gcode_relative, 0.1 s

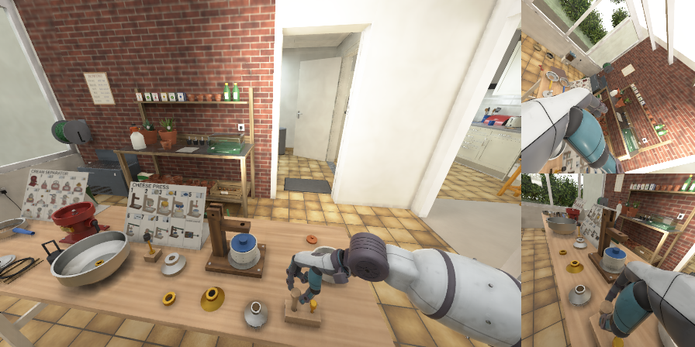R 536 -192 122, -14 32 -94, 92 39 -1, 12, tips 21 35 153, 24 80 155, 9 54 84. L 567 490 727, 80 -59 -12, -56 -80 20, 119, tips 21 13 152, 30 -130 154, 6 -130 154. Base. Camera 217 -17 674, 90 -17 -40, -18 -98 0

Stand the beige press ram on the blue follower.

T1 G91 G1 X0.0 Y0.0 Z8.3 A0.0 B0.0 C0.0 S0.0
